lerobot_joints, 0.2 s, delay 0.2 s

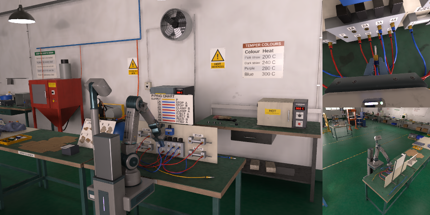R joints 22 6 26 127 -21 21 28, 523 6 976, 47 -5 -88, -11 -99 0, 14. Torso joints 455. Base. Camera -1316 -1062 1625, 85 50 -16, 50 -87 -3
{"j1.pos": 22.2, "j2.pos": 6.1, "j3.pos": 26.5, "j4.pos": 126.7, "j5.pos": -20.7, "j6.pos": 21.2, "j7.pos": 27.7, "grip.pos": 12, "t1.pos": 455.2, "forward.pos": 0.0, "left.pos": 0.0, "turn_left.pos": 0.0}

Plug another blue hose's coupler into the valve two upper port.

{"j1.pos": 19.0, "j2.pos": 18.0, "j3.pos": 25.8, "j4.pos": 119.9, "j5.pos": -35.7, "j6.pos": 17.0, "j7.pos": 35.7, "grip.pos": 0, "t1.pos": 455.1, "forward.pos": 0.0, "left.pos": 0.0, "turn_left.pos": 0.0}
